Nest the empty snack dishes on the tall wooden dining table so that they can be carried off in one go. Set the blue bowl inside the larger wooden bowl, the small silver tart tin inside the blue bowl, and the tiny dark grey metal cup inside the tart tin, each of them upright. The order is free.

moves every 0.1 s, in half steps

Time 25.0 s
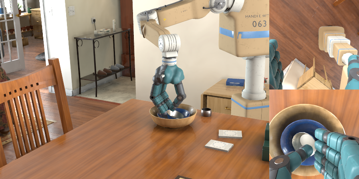C516 R531632647499600499411499546005t500483680i543513683m514513683r486513683l457513683e514555728 L754545716501600500402501478156t500597680i543407683m514407683r486407683l457407683e780476795

R492448506t500497500i500504500m500504500r500504500l500504500
R499446504
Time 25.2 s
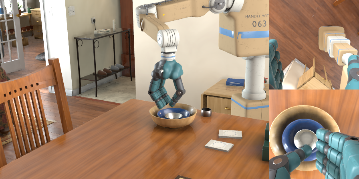C516 R531628648499600499411499546009t500481680i543515683m514515683r486515683l457515683e513548728 L754545716501600500402501478156t500597680i543407683m514407683r486407683l457407683e780476795

R503464503
hold
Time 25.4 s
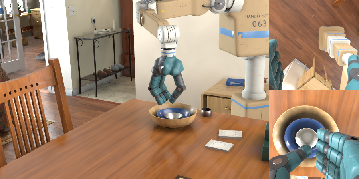C516 R531624648499600499411499546009t500481680i543516683m514516683r486516683l457516683e512543728 L754545716501600500402501478156t500597680i543407683m514407683r486407683l457407683e780476795

hold
hold
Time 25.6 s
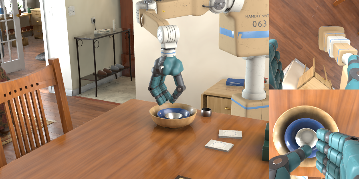C516 R531624647499600499411499546009t500481680i543516683m514516683r486516683l457516683e512543728 L754545716501600500402501478156t500597680i543407683m514407683r486407683l457407683e780476795

R519496512500504500500t500497500i500504500m500504500r500504500l500504500
R540498522500508500500t500491500i500509500m500509500r500509500l500509500
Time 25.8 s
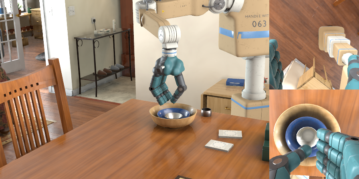C516 R533624649499600499412499547012t500480680i543518683m514518683r486518683l457518683e512543728 L754545716501600500402501478156t500597680i543407683m514407683r486407683l457407683e780476795

R560500530500514500500t500486500i500514500m500514500r500514500l500514500
R576504536500520500500t500482500i500515500m500515500r500515500l500515500
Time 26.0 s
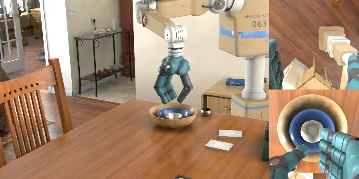C516 R540625652499600499415499553028t500473680i543526684m514526684r486526684l457526684e512543728 L754545716501600500402501478156t500597680i543407683m514407683r486407683l457407683e780476795

R589506543500526500500t500482500i500516500m500516500r500516500l500516500
R594508546501530499500
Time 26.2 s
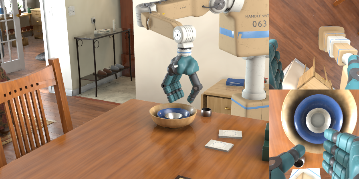C516 R550626656498600499421499561047t500463680i543536684m514536684r486536684l457536684e512547729 L754545716501600500402501478156t500597680i543407683m514407683r486407683l457407683e780476795

R594508543501530499500
R593510539503530500500
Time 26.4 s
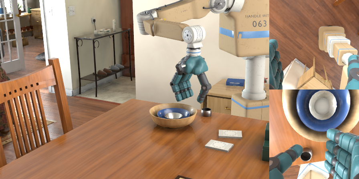C516 R560627661498600500429499570055t500459680i543539684m514539684r486539684l457539684e514556729 L754545716501600500402501478156t500597680i543407683m514407683r486407683l457407683e779476795

R583510535503526500500t500498500
R570512531501520499500
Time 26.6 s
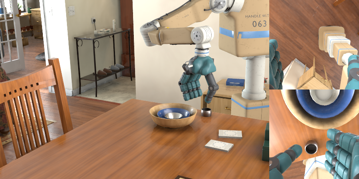C516 R569629664498600500436498576056t500458680i543540684m514540684r486540684l457540684e519569728 L754545716501600500402501478156t500597680i543407683m514407683r486407683l457407683e779476795

R550516526501514499500
R534518519501508499500
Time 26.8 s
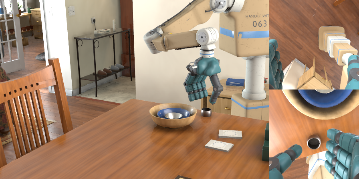C516 R574631666499600501439499579056t500458680i543540684m514540684r486540684l457540684e523578729 L754545716501600500402501478156t500597680i543407683m514407683r486407683l457407683e779476795

R519510512501504499500
hold
